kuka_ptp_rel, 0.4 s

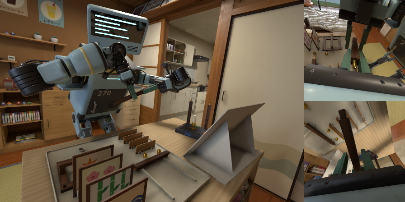R joints 116 40 -61 121 91 -90 18, 462 -97 247, 20 38 -90, -88 48 0, 36. L joints 115 22 -71 82 137 -72 117, 488 -50 274, -44 -79 -42, -87 49 0, 17. Torso joints 327. Base. Camera 957 -531 360, -64 74 -19, 74 67 9

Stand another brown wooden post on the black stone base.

R: PTP_REL {A1 3.13, A2 1.18, A3 2.45, A4 -1.57, A5 4.52, A6 -3.30, A7 3.64}
L: PTP_REL {A1 -0.01, A2 -0.02, A3 0.00, A4 -0.06, A5 0.01, A6 -0.03, A7 -0.03}
L: GRIP(0.5)
